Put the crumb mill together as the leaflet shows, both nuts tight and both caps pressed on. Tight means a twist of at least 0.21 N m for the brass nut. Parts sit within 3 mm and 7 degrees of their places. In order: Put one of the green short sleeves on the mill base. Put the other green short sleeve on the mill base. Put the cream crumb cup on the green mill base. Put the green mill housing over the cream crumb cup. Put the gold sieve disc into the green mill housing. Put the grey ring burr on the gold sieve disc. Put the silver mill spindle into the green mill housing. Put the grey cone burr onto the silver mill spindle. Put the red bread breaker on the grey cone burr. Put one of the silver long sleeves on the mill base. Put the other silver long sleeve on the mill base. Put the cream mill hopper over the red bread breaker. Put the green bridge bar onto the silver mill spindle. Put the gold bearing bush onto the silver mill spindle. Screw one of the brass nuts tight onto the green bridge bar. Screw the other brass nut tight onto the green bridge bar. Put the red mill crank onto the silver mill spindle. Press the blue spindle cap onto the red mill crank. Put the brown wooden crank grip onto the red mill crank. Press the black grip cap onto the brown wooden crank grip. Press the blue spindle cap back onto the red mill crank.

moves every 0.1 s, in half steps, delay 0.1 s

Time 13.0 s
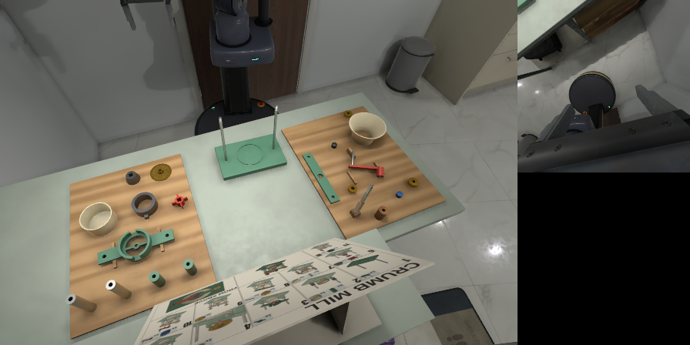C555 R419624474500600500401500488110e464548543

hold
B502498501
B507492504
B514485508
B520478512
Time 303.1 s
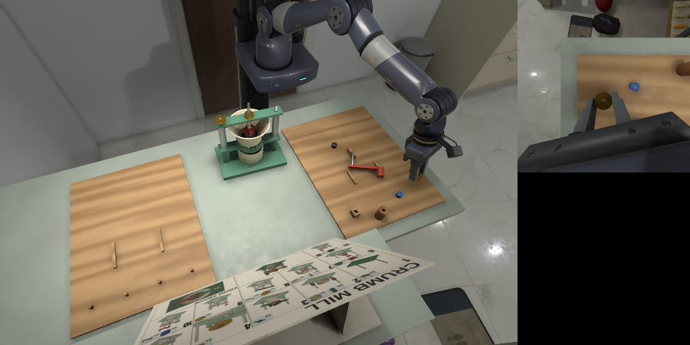C555 R617675367518596479425500434029e561595449

R454466514500470500500
R454466514500470500500
R454468514500470500500
R452468515500470500500
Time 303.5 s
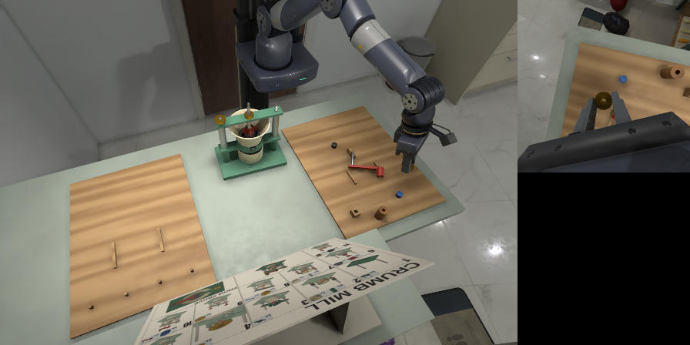C555 R608668370523596483442500419029e554586451

R452468515500470500500
R452468515500470500500
R453468516500470500500
R453468516500472500500
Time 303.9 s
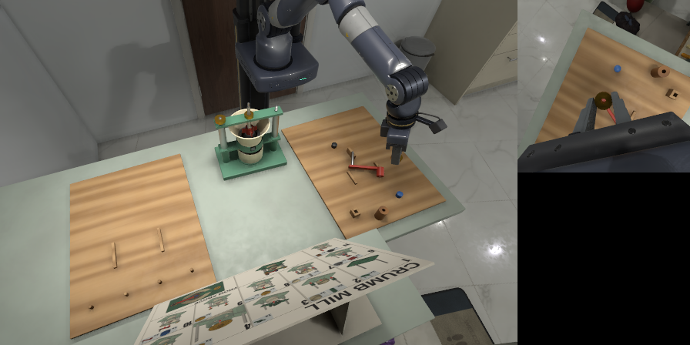C555 R599662373526596488460499409029e548580453

R452468515501472502500
R451468516501472502500
R451468516500470500500
R452468515500472500500
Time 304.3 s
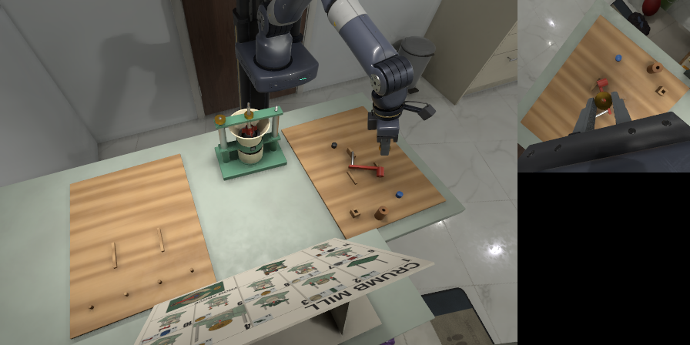C555 R587655377528596495483499401029e541574456

R452468515500472500500
R452466515500472500500
R451470516500472500500
R452476518501472502500
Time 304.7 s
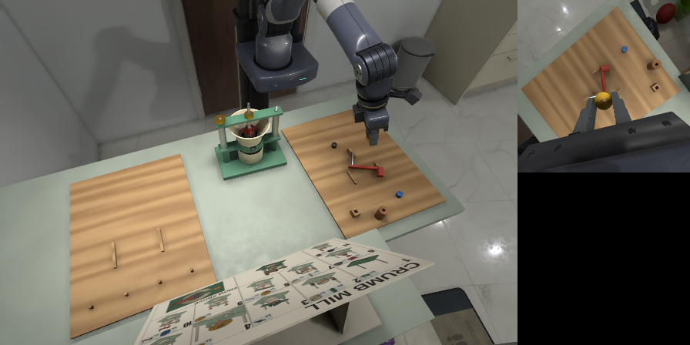C555 R578648379528596500502499400029e536571457

R452478521501472502500
R452480521500472500500
R449478520500472500500
R450480519500474500500
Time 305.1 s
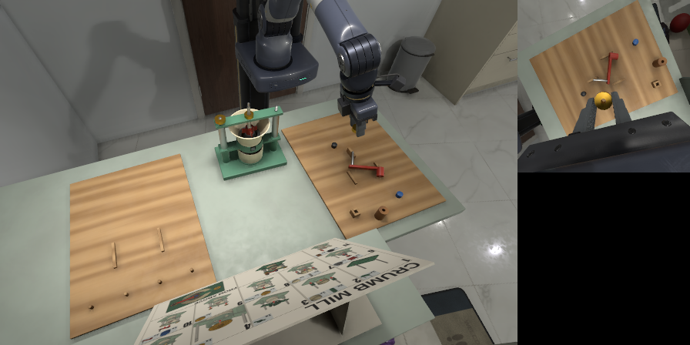C555 R566643383527596507527499404029e531567460

R450478519500474500500
R449476520500474500500
R449476520500472500500
R452474521501474502500
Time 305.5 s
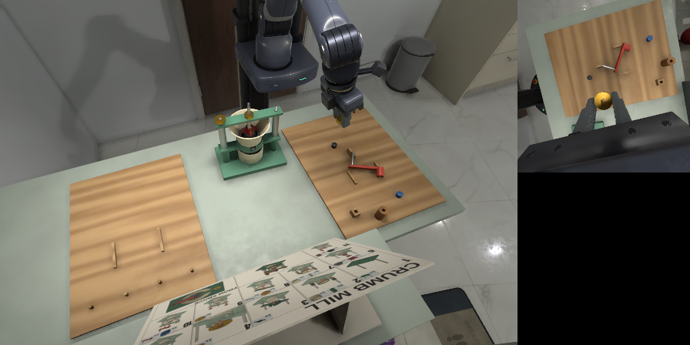C555 R556639387526596512543499410029e527565462

R452476521501474502500
R450478519500474500500
R450478519500474500500
R450478519500474500500
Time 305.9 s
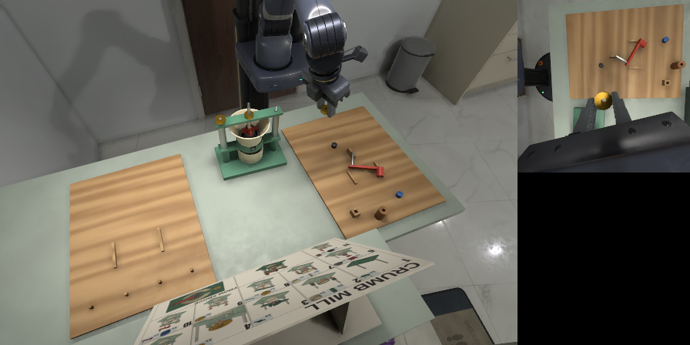C555 R546634391523596517561499421029e523563464

R452480518500474500500
R449482518500476500500
R446488517501476502500
R442496518501476502500
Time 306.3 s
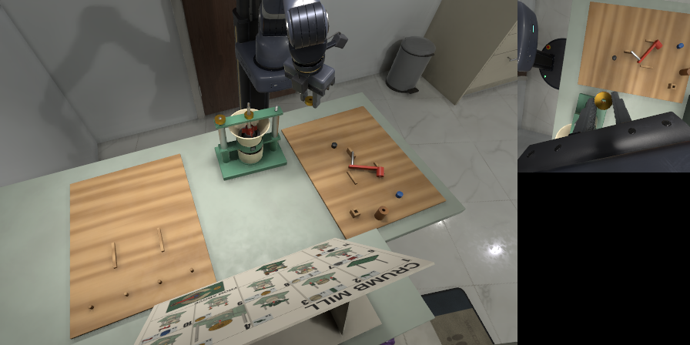C555 R535630395519596521575499434029e520562466

R442504516500478500500
R441508514500478500500
R445510513500478500500
R451512513500480500500
